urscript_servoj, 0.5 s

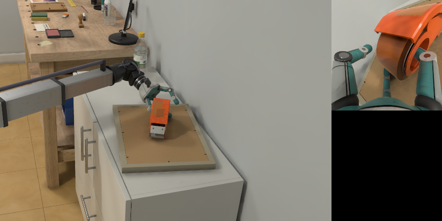R joints -25 208 208 -66 -84 -118, 942 170 81, 47 -78 -40, -56 9 -82, 75, tips 0 -45 146, 39 23 147, -40 23 147. Torso joints 520. Camera 345 -1273 924, 33 82 -48, 94 -34 8
servoj([-0.4373, 0.208, 0.208, -1.1523, -1.4736, -2.0648])
rq_move(121)
set_thumb([0.000, -0.045, 0.146])
set_index([0.039, 0.023, 0.147])
set_middle([-0.040, 0.023, 0.147])
set_torso([0.520])

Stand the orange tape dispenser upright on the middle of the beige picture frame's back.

servoj([-0.4533, 0.206, 0.206, -1.1796, -1.4894, -2.0612])
rq_move(77)
set_thumb([0.000, -0.058, 0.147])
set_index([0.050, 0.029, 0.147])
set_middle([-0.050, 0.029, 0.147])
set_torso([0.519])
